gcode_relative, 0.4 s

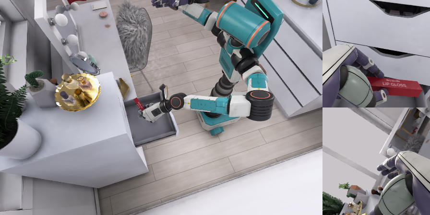R 461 -146 498, 77 62 13, 63 -77 -8, 93, tips 15 -10 122, 21 103 119, 4 105 123, -13 105 119, -28 101 98. L 690 197 179, 35 -59 -73, -87 -48 -3, 18, tips 15 -28 122, 24 -61 122, 6 -62 123, -8 -29 64, -17 -31 56. Camera 705 625 1018, -12 -44 -89, -95 30 -2

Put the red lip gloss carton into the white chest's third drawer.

T2 G91 G1 X24.5 Y-18.8 Z-85.7 A2.0 B2.7 C0.6 S3.4
